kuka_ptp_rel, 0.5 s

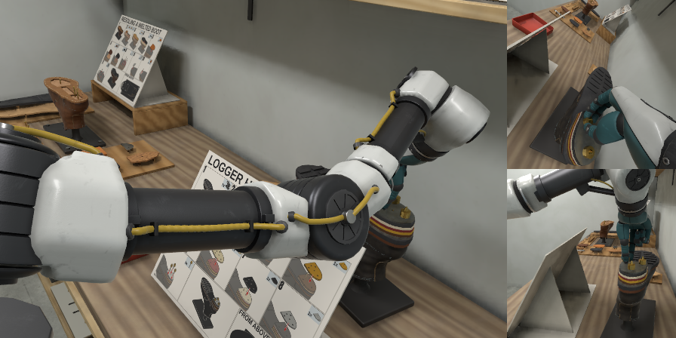R joints 53 52 51 64 -94 -58, 491 -598 239, 0 0 -100, 84 54 0, 4, tips 14 37 123, 24 57 125, 6 57 124, -11 43 55, -22 42 51. Torso joints 405. Base. Camera -267 -396 658, 90 4 -44, 7 -100 4

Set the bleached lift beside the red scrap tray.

PTP_REL {A1 -0.57, A2 0.23, A3 0.72, A4 0.49, A5 0.03, A6 0.42}
GRIP(13.9)
SET_thumb({thumb_x 0.1, thumb_y -15.0, thumb_z 3.5})
SET_index({index_x 1.1, index_y 8.5, index_z 1.6})
SET_middle({middle_x 0.0, middle_y 8.0, middle_z 1.6})
SET_ring({ring_x 0.1, ring_y -0.1, ring_z 1.0})
